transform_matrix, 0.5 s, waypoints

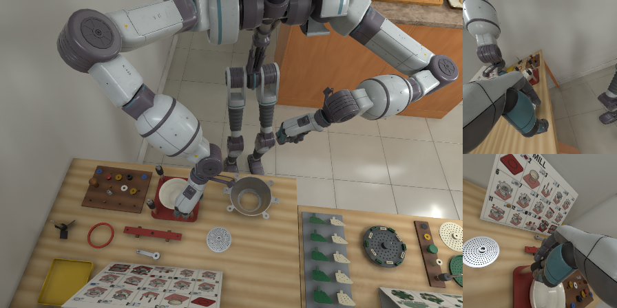R 587 -388 132, -14 -9 -99, 66 -75 -2, 17, tips 20 38 153, 33 75 154, 9 75 154. L 415 24 225, -2 -2 -100, 2 100 -2, 23, tips 21 -28 153, 22 -88 154, 9 -54 93. Base. Camera 936 -322 1113, -49 11 -87, 17 98 3
right matrix: 0.737 0.662 -0.135 0.587 0.656 -0.749 -0.091 -0.388 -0.161 -0.022 -0.987 0.132; gripper: 0.017; thumb: 0.020 0.038 0.153; index: 0.033 0.075 0.154; middle: 0.009 0.075 0.154
left matrix: -1.000 0.020 -0.024 0.415 0.021 1.000 -0.017 0.024 0.024 -0.018 -1.000 0.225; gripper: 0.023; thumb: 0.021 -0.028 0.153; index: 0.022 -0.088 0.154; middle: 0.009 -0.054 0.093
base: 0.000 0.000 0.000

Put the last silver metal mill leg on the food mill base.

right matrix: 0.926 -0.336 -0.173 0.587 -0.330 -0.942 0.065 -0.388 -0.185 -0.003 -0.983 0.131; gripper: 0.002; thumb: 0.021 0.048 0.150; index: 0.033 0.071 0.153; middle: 0.009 0.069 0.151
left matrix: -1.000 0.020 -0.024 0.414 0.021 1.000 -0.018 0.023 0.024 -0.018 -1.000 0.225; index: 0.022 -0.089 0.154
